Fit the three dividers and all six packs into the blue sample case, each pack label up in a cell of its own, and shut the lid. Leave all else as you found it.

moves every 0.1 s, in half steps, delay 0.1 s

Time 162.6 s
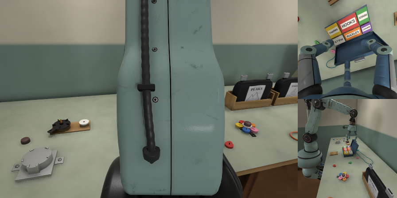C527 R509553396502599486425511566077t500454647i540523647m460523646e505467321

R485498527496534493500
R484502529496534493500
R484504531496536491500
R484504529498534491500
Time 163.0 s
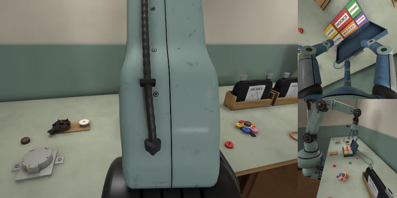C527 R505552403504598481449518584077t500454647i540523647m460523646e503473331

R485504527498532491500
R485506527498528491500
R485510527498522493500
R487516519499512498500
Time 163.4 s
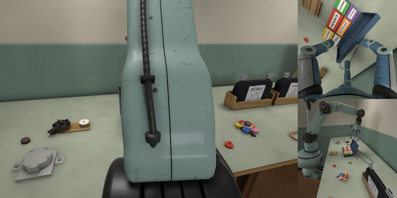C527 R503553408506598479469522592077t500454647i540523647m460523646e502478336

R491524512
R497530505
R500532500
R501532496
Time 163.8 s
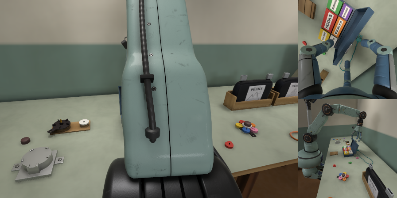C527 R500558411506597478474523594077t500454647i540523647m460523646e502481340

R502530494
R504530493
R504526493
R502518492
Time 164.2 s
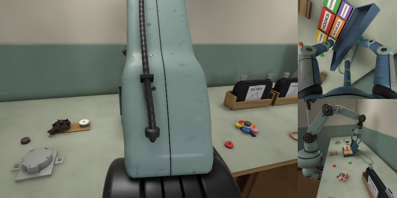C527 R501566410506597478474523594077t500454647i540523647m460523646e502482340

R501510496
R501506498
hold
hold
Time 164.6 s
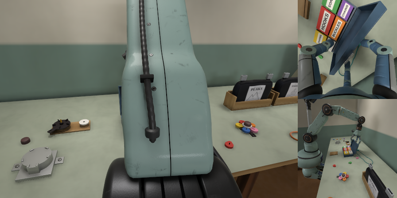C527 R501568409506597478474523594077t500454647i540523647m460523646e502481340

hold
R502498494
R503496488
R504492485
R504490485
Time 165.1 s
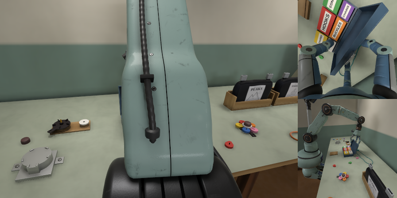C527 R502567407506597478474523594077t500454647i540523647m460523646e502480338

R505488483
R506488479i500499500
R506488477
R506490477
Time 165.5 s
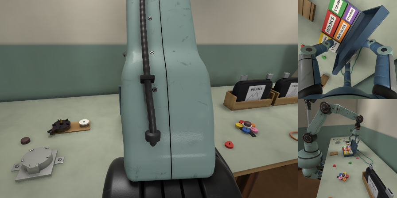C527 R503565404506597478474523594077t500454647i540524647m460524646e502477335

R506490477
R506492477
R507500473504500501500i500498499
R508506469510500503500
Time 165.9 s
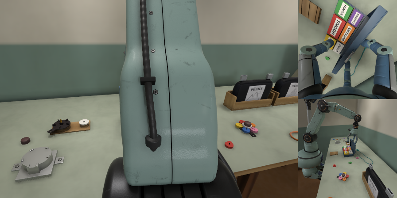C527 R504563399506597478474522594077t500454647i540524647m460524646e503473330

R509508467514500504500
R508508471514500504500i500499500
R509508473514500504500
R507510475515500504500
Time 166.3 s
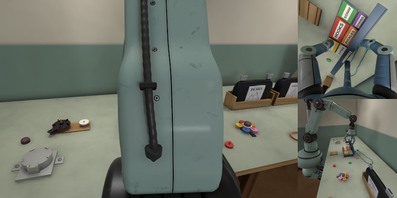C527 R506565392503599487474513596076t500454647i540522646m460523646e503467321

R506510479514500504500
R505510483512500503500
R503508488508500502500i500500501
R503504490506500502500
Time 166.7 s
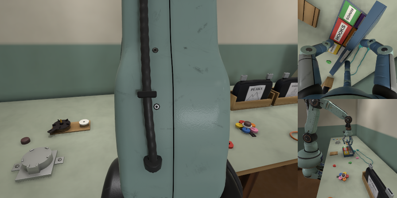C527 R507567388500600497473503596076t500454647i540522646m460523646e504463314

Ri500501500
hold
hold
R500502500
hold
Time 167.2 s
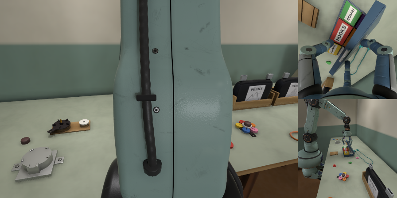C527 R507568387500600500473500596077t500454647i540523646m460523646e504462311

hold
hold
R502504494504500501500
R503508488508500502500
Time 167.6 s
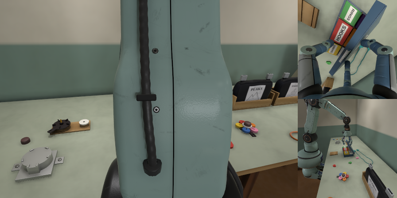C527 R507568387500600500473500596077t500454647i540523646m460523646e504462312

R505512483512500503500
R505514483514500504500
R505516483514500504500
R505516483514500504500
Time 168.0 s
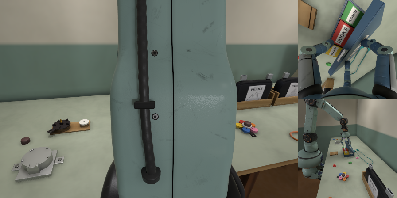C527 R508571383497599510474489596077t500454647i540523646m460523646e504460305

R505518483514500504500
R504518485514500504500
R504518486514500504500
R504518486514500504500
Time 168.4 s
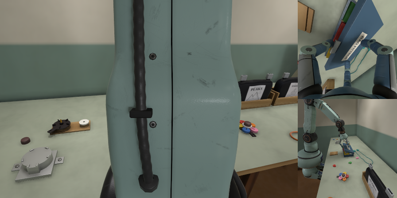C527 R509575380494598520474479594077t500453647i540523646m460523646e504459301

R503518488514500504500
R503518490512500503500
R502516492512500503500
R502516494512500503500t500501499
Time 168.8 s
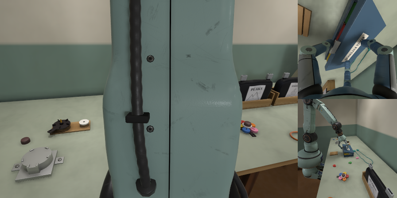C527 R510579378491595529475469592077t500453647i540523646m460523646e504458299

R502514494510500503500
R502514494508500502500
R502514494508500502500t500501500
R502514494508500502500
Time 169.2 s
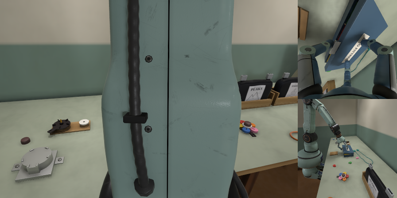C527 R510582377490593535475464590077t500454646i540523646m460523646e504458299

R501510496508500502500
R501508498
R502504501502500501500
R500502500
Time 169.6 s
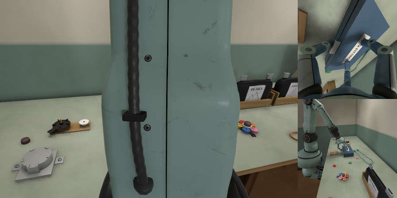C527 R510584377489591539476459588077t500453646i540523646m460523646e505458300

Rt500502500
hold
R500500500
R500502500502500501500
R501504498504500501500t500502500
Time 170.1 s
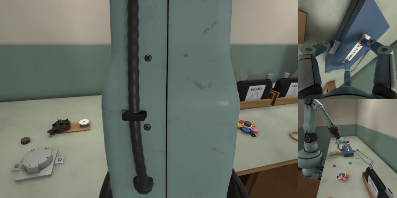C527 R510584377489591539476459588077t500454646i540523646m460523646e505458300

R501506498504500501500t500502501
R502506501504500501500
R502506501
R500504500
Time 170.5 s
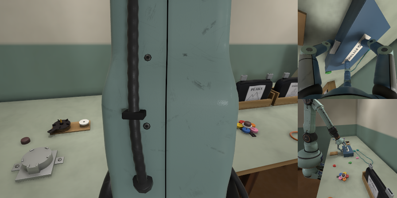C527 R510585376488590542476457587076t500454647i540523646m460523646e505458301

R498504499
R498506499t500501499
R500506500
R500508500t500499500i501499501
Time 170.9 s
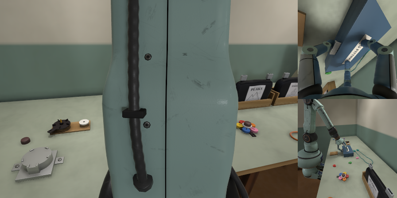C527 R510586376488590542476456587076t500455647i539524646m459524646e505459301

R500510500t500499500m501499501
R499500502i501498501m501498501
Rt500499500
hold
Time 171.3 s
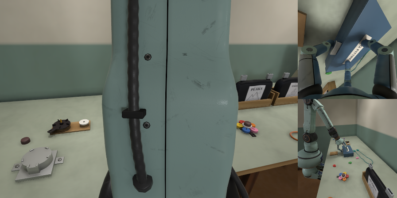C527 R510586376488590543476456586077t500455647i540524647m460524647e505459301

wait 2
Ri499499500
R501502498t500492500i507504500m493504500
R501502496t500482499i518510499m482510499
R502500494t500483500i521511499m479511499
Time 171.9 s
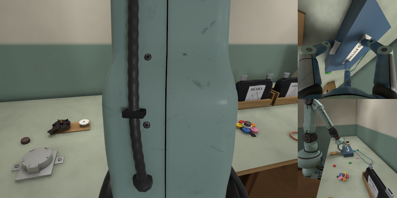C527 R510586376488590542476456587078t500453647i541524647m460524647e505459301

R503496490i512507499m487507499
R503492488i502501500m497501500
R502484492m503499500
R502474494
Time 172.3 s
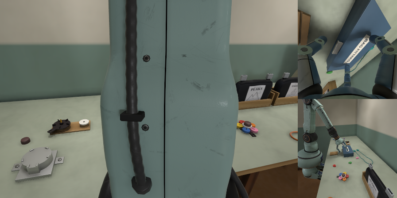C527 R511585375488590542476456587116t500436647i558533646m442533646e505458299

R502460492
R499448487498500499500
R492444481490500499500
R486446476484500498500
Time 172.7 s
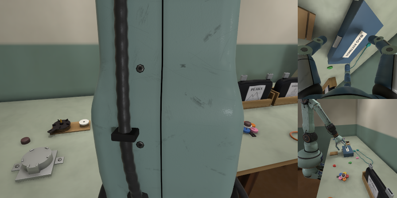C527 R511576373488590542476457587113t500436647i556532647m444532646e503456290

R482448473483500495500
R479448470481500495500
R479448470481500495500
R479450470481500495500
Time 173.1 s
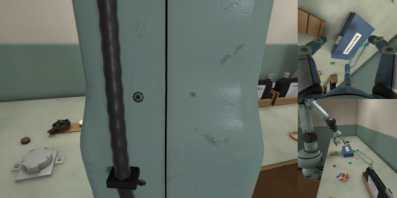C527 R508565366491595531475468591113t500436647i556532647m445532646e502455277

R479450470481500495500
R479450472481500495500
R478452474482500497500
R479460476484500498500
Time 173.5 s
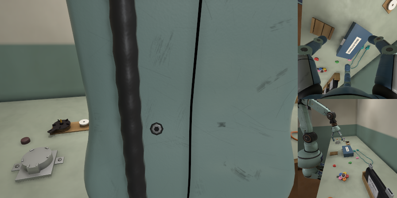C527 R504554359495598518474482595113t500436647i556532647m445532646e503455270

R484470481488500499500
R491480487492500500500
R495492495
R498500499498500499500
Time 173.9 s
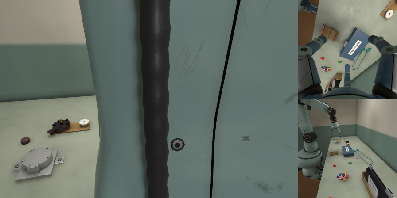C527 R501547355497600509474490596113t500436647i556532647m445532646e504455267

hold
hold
hold
hold
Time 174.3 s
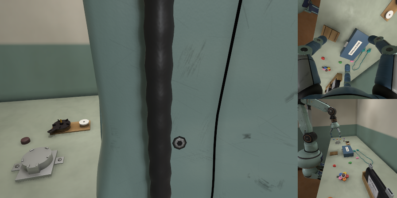C527 R500547355497600509474491596113t500436647i556532647m445532646e505455268

hold
hold
hold
hold
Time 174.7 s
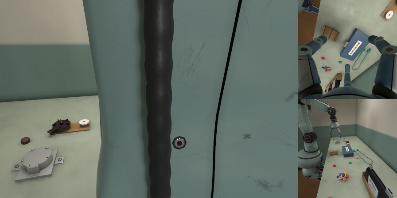C527 R500547355497600509474491596113t500436647i556532647m445532646e505455268

hold
hold
hold
hold
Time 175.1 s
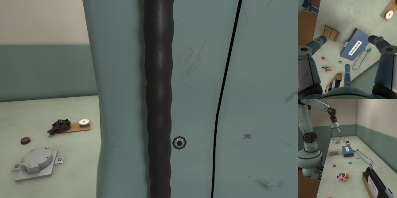C527 R500547355497600509474491596113t500436647i556532647m445532646e505455268

done
